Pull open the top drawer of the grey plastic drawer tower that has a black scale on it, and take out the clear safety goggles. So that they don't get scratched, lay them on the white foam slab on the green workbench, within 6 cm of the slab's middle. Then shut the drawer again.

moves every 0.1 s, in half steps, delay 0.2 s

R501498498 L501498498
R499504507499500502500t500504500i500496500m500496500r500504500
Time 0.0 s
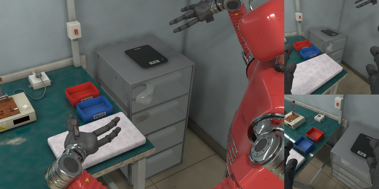C536 R542650589422553534540499592127t518426647i518574647m482574647r482426647e628689581 L465678452521515597598489481126t518574647i518426647m482426647r482574647e521711373

R497512520496500502500t500507500i500493500m500493500r500507500
R490530541493500505500t500510500i500490500m500490500r500510500
R484548562489500507500t500510500i500490500m500490500r500510500 L502496501
R481564572488504508500t500509500i500489500m500489500r500511500
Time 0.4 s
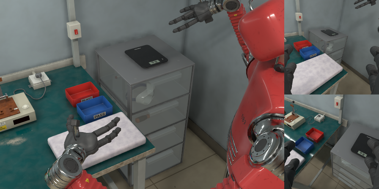C536 R541654593421552532539502592118t518433647i518567647m482567647r482433647e629693579 L465679452521515597598489481126t518574647i518426647m482426647r482574647e521711373

R480572573490508512500t500507500i500489500m500489500r500511500
R478582572492512514500t500505500i500489500m500489500r500511500
R479586565493514515500t500505500i500489500m500489500r500511500
R478592557495514516500t500506500i500489500m500489500r500511500
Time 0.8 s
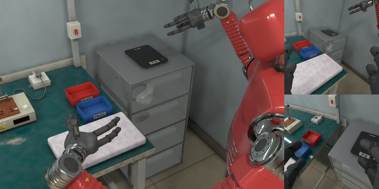C536 R536670609419549532543513589095t518443647i518554647m482554647r482446647e630705569 L465678452521515597598489481126t518574647i518426647m482426647r482574647e521711373

R475596547499514517500t500507500i500489500m500489500r500511500
R471600536506516518500t500508500i500489500m500489500r500511500
R468604523509516520500t500509500i500489500m500489500r500511500e478568406
R465604508515514522500t500509500i500488500m500488500r500512500e475566393
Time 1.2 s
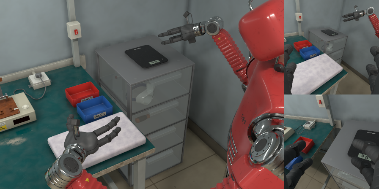C536 R530691620417539540550520584074t518451647i518541647m482541647r482459647e628718555 L465678452521515597598489481126t518574647i518426647m482426647r482574647e521711373

R464604494521514525500t500509500i500495500m500495500r500505500e476560386
R468602479523518526500t500509500i500495500m500495500r500505500
R477592468523520526500t500510500i500497500m500497500
R488588460520522526500t500505500
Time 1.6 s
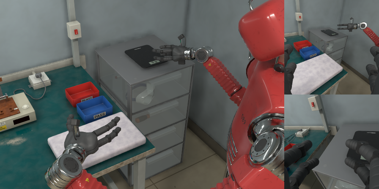C536 R523713620417519553556518581054t518462647i518532647m482532647r482468647e623731532 L465678452521515597598489481126t518574647i518426647m482426647r482574647e521711373

R501584457516524528500t500506500
R517576457507524529500t500503499i500495499m500495499r500506499
R533570459499522533500t500507498i500490497m500490497r500511497
R543562465492518535500t500501500i500500499m500500499r500500499
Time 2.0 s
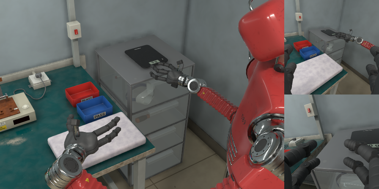C536 R523731612426496567565521573043t518470647i518529647m482529647r482471647e624734514 L465678452521515597598489481126t518574647i518426647m482426647r482574647e521711373

R548552469488514534500i500503500m500503500r500497500
R547542473485508534500
R546534478482504535500i500503501m500503501r500497501
R543528481481502533500
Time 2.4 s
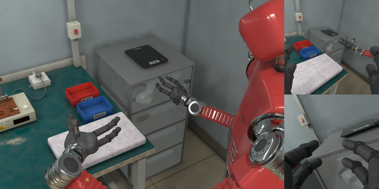C536 R532743605436484575564543563041t518471647i518528646m482528646r482472646e633732511 L465678452521515597598489481126t518574647i518426647m482426647r482574647e521711373

R539522483481500533500
R537518486481498533500
R534514489479498532500
R532512492476500530500
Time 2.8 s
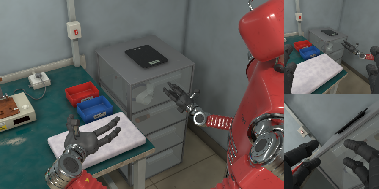C536 R541748601441480578550567555043t518471647i518529647m482529647r482471647e640730512 L465678452521515597598489481126t518574647i518426647m482426647r482574647e521711373

R528510494476500530500
R525508497475500528500
R524508502473502527500
R521508506470504525500e500500477
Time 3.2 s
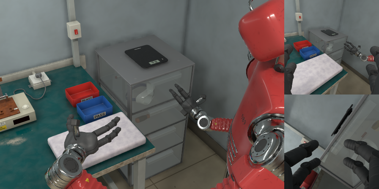C536 R548751600445481581532585542043t518471647i518529647m482529647r482471647e643728511 L465678452521515597598489481126t518574647i518426647m482426647r482574647e521711373

R517508511468504523500e494502472
R514508514468504521500e493504471
R512510517465504518500e488506470
R506506518465502515500e485506470
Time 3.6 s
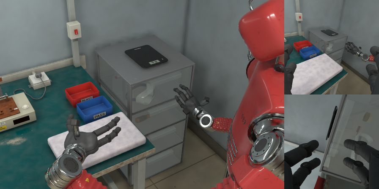C536 R552754602450491586517596520043t518471647i518529647m482529647r482471647e643728506 L465678452521515597598489481126t518574647i518426647m482426647r482574647e521711373

R502500517469496513500e481506469
R498498512476494511500e480506471
R498496509481496508500e480506477
R499494504491498505500e486504486
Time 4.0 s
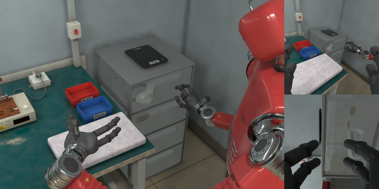C536 R552755606448506585507600497043t518471647i518529647m482529647r482471647e639730500 L466678452521515597598489481126t518574647i518426647m482426647r482574647e521711373

hold
hold
hold
hold
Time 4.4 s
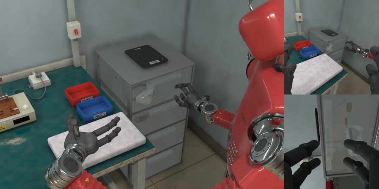C536 R552755606447508585504600493043t518471647i518529647m482529647r482471647e637730498 L465678452521515597598489481126t518574647i518426647m482426647r482574647e521711373

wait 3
R494496511
R484496523
R469496545e464514535
R458496562e469512567
R454498571e466508581
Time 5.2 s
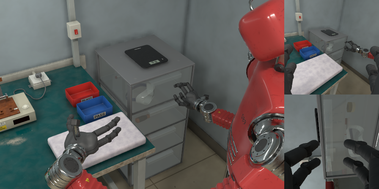C536 R550755610447508585504600493043t518471647i518529647m482529647r482471647e633732502 L465678452521515597598489481126t518574647i518426647m482426647r482574647e521711373

R455500572498500499500
R460498563
R468498549t500502500i500498500m500498500r500502500
R481498533t500506500i500495500m500495500r500505500
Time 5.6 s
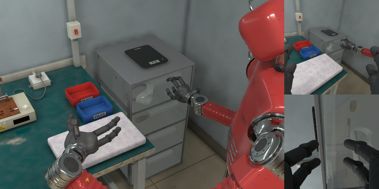C536 R540755625447508585505600493043t518471647i518529647m482529647r482471647e625733517 L465678452521515597598489481126t518574647i518426647m482426647r482574647e521711373

R489498520t500509500i500491500m500491500r500509500
R495498509t500511500i500489500m500489500r500511500
R499498502t500511500i500488500m500488500r500512500
Rt500503500i500497500m500497500r500503500
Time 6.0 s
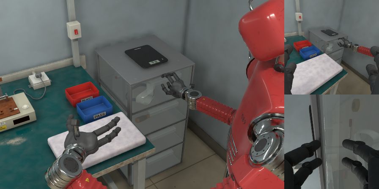C536 R536755631447509585505600493030t518478647i518523647m482523647r482477647e621733522 L465678452521515597598489481126t518574647i518426647m482426647r482574647e521711373

Rt500506497i500493497m500493497r500507497
Rt500511495i500485493m500485493r500516493
Rt500517492i500477489m500477489r500523489
R504500495i500479490m500479490
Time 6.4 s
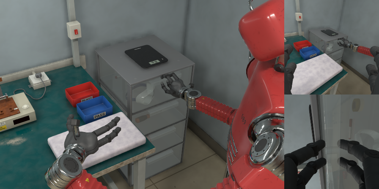C536 R535755631447509585505600493018t518483647i518517646m482517646r482483646e621733522 L465678452521515597598489481126t518574647i518426647m482426647r482574647e521711373

R510500488r500520491
R517500475t500514494
R529502454
R543502434
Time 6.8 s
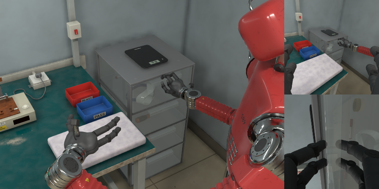C536 R536754631447508585504600493014t518486645i518515645m482515645r482485645e622733521 L465678452521515597598489481126t518574647i518426647m482426647r482574647e521711373

R555502416
R561502405 L501498498
R564502400
R566502399
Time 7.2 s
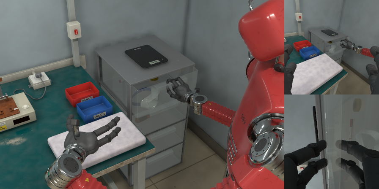C536 R545754617447508585504600493013t518486645i518515645m482515645r482486645e633732506 L465678452521515597598489481126t518574647i518426647m482426647r482574647e521711373

R564502400
R563502402
R563502402
R563502402
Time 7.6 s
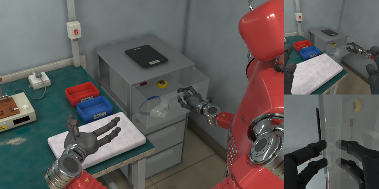C536 R557754596447508585504600493013t518486645i518515645m482514645r482485645e649724493 L465678452521515597598489481126t518574647i518426647m482426647r482574647e521711373

R562502404
R560502409
R552502419
R541500436
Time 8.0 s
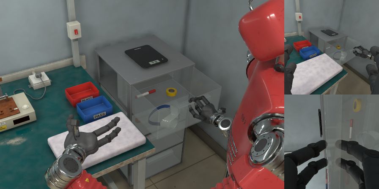C536 R570754576447508585504600494013t518486645i518514645m482514645r482485645e664713485 L465678452521515597598489481126t518574647i518426647m482426647r482574647e521711373

R529500457
R521502471t500510496i500485494m500485494r500514494
Rt500503498i500495498m500495498r500505498
R506504492t500499500i500501500m500501500r500500501
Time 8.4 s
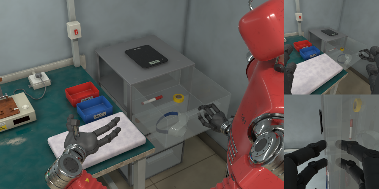C536 R577754565447508585504600494013t518486645i518514645m482514645r482486645e670706482 L465679452521515597598489481126t518574647i518426647m482426647r482574647e521711373

Rr500499500
Ri500501500m500501500
Rt500500499i500501500m500501500
Rt500499499i500503499m500502499r500499499
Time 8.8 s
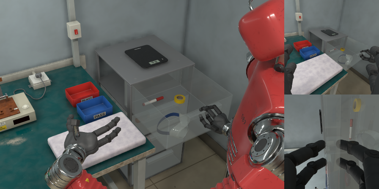C536 R577755564447508585504600493018t518483646i518516645m482516645r482482646e670706482 L465678452521515597598489481126t518574647i518426647m482426647r482574647e521711373

Rt500495500i500507500m500507500r500495500
Rt500493500i500509500m500509500r500493500
R501500498t500493501i500506501m500507501r500493501
R503498497t500496501m500504501r500496501
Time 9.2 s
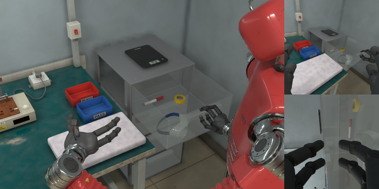C536 R578755564447509585505600493029t518478646i518522645m482522645r482478646e670706482 L465678452521515597598489481126t518574647i518426647m482426647r482574647e521711373

R508498486t500496501i500505501m500505501r500495501
R518494471503500500500t500494501i500508501m500507501r500493501
R526484452513498500500t500491500i500511500m500510500r500490500
R525470440523494500500t500489500i500512500m500512500r500489500
